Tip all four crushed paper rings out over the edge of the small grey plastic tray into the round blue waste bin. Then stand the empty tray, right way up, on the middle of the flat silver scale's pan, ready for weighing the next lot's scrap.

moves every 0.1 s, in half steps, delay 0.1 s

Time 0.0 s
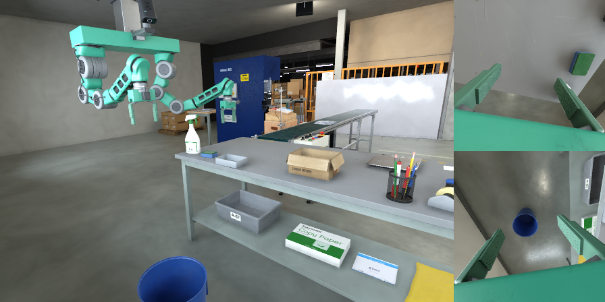C514 R404535531500600500568500574104e335508585 L502557678500600500432500426104e413526683

hold
B500500503
B502500512
B504499524
B505498536
B507498548
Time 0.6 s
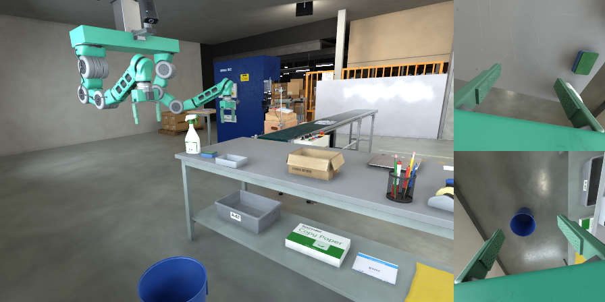C514 R410535532500600500564500577104e338508583 L500557683500600500436500423104e412526685

B508498558
B510498566
B511498572
B511497577
B511497581
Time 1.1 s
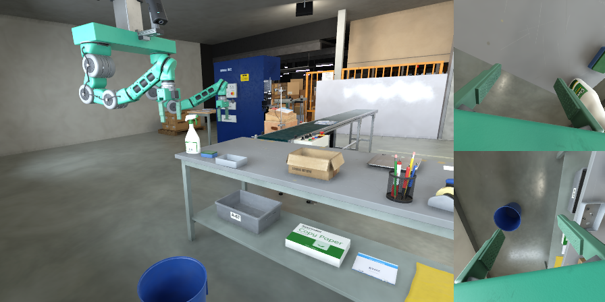C514 R436535543500600500545500589104e353508576 L490557710500600500455500411104e404526691

B512497583
B512498582
B511498578
B511498573
B510498567
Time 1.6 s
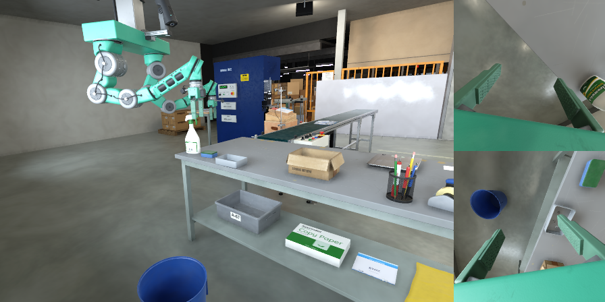C514 R467535567500600500515500599104e380507573 L466557743500600500485500401104e389526698

B508498558
B507498549
B505498538
B504499526
B502500513
